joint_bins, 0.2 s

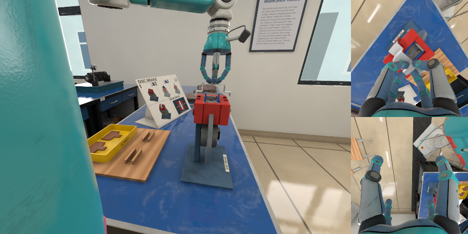R joints 122 62 -69 90 -52 115 155, 366 -206 1383, 0 0 -100, 0 100 0, 126, tips 0 -73 123, 72 0 123, 0 72 123, -72 0 123. L joints 87 76 -83 84 -70 89 -110, 485 405 1105, -8 -8 -99, -70 -70 12, 23, tips 0 17 121, 10 0 122, 0 -20 121, -11 0 123. Torso joints 525. Base. Head 57 21. Camera 127 78 1159, 51 78 -35, 84 -55 0

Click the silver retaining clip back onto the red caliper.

128 128 128 128 128 128 128 255 128 128 128 128 128 128 128 128 128 128 128 128 126 127 128 128 129 128 127 17 128 128 128 128 128 128 128 128 128 128 128 128 128 128 128 128 128 128
